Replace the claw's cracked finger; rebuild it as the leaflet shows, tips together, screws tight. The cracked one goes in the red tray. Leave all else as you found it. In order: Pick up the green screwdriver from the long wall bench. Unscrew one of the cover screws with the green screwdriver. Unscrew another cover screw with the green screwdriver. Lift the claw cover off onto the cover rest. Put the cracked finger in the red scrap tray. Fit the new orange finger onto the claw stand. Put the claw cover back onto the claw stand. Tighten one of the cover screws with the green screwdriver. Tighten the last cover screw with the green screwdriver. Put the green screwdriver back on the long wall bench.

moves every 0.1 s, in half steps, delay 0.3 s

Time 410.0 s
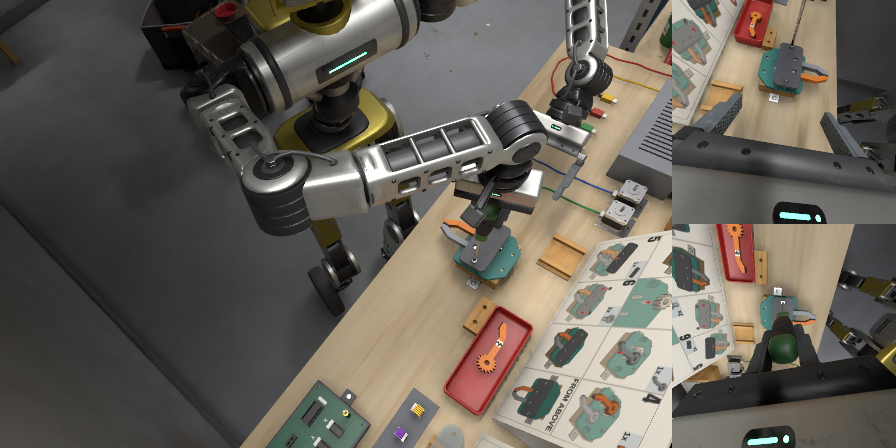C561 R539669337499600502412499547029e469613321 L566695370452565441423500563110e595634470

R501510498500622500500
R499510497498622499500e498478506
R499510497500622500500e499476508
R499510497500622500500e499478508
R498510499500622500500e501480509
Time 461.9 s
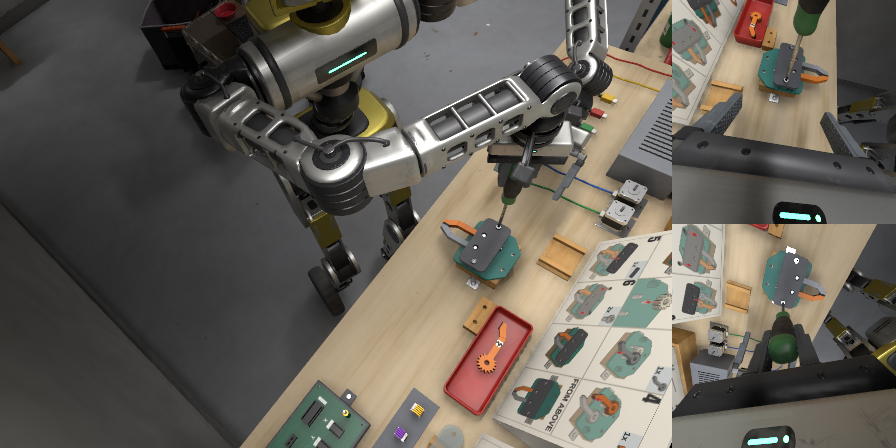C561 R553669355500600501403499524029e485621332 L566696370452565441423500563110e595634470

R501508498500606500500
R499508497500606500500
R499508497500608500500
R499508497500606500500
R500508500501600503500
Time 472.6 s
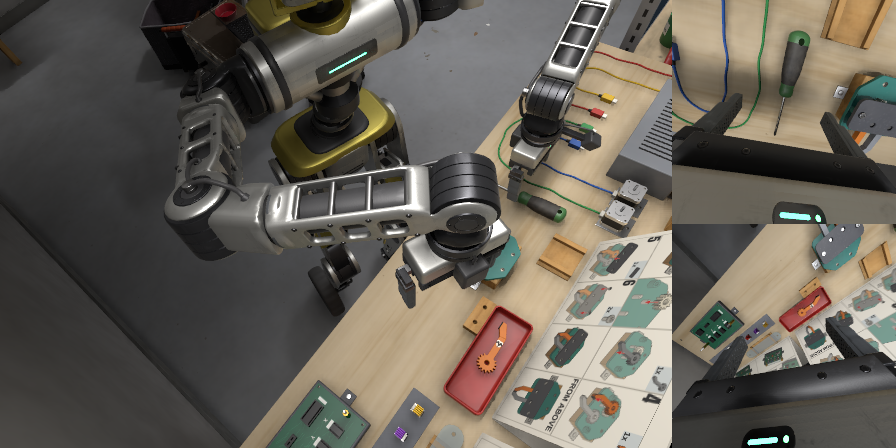C561 R518649304500600500591500543110e448610313 L570702381505600496436500423110e601626442

L481478527
hold
L498498504
hold
hold
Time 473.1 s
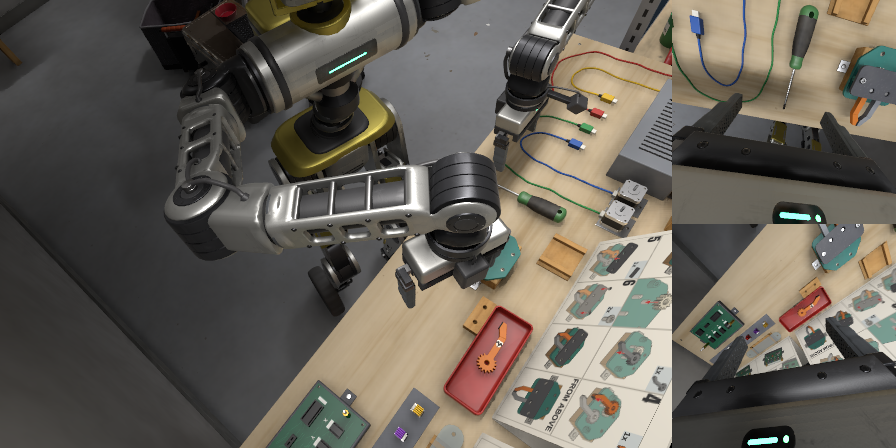C561 R518649304500600500591500543110e448610313 L564691390505600496436500423110e600623451

hold
hold
hold
hold
hold
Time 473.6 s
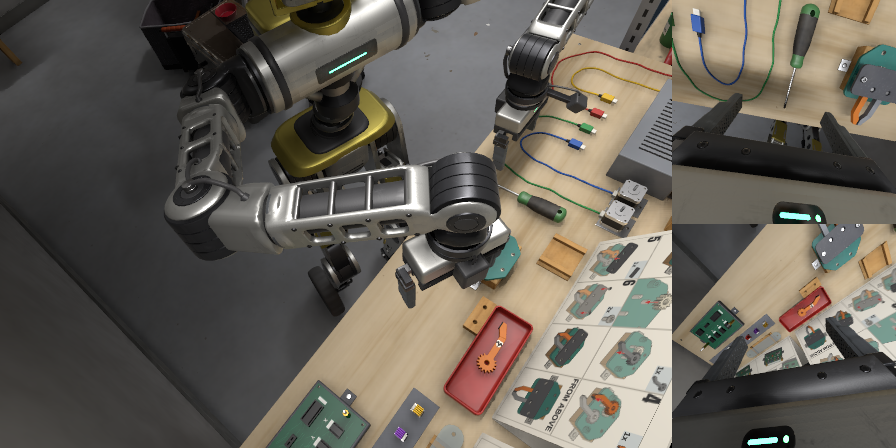C561 R518649304500600500591500543110e448610313 L564691390505600496436500423110e600623451

hold
hold
hold
hold
hold
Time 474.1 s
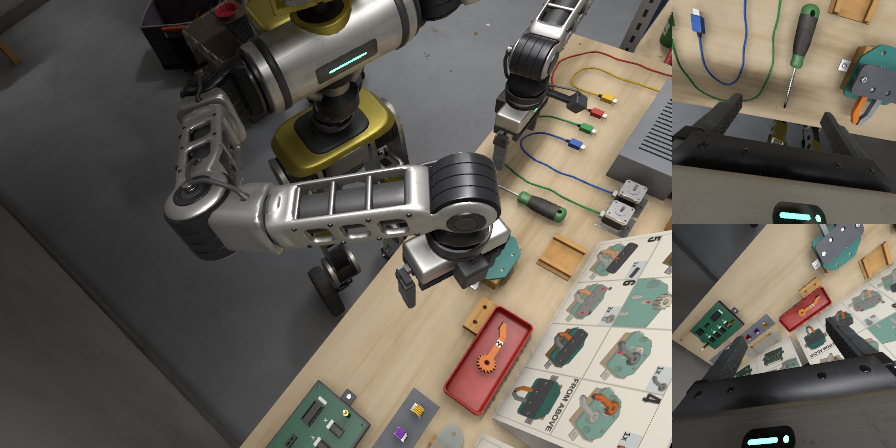C561 R518649304500600500591500543110e448610313 L564691390505600497436500423110e600623451

done
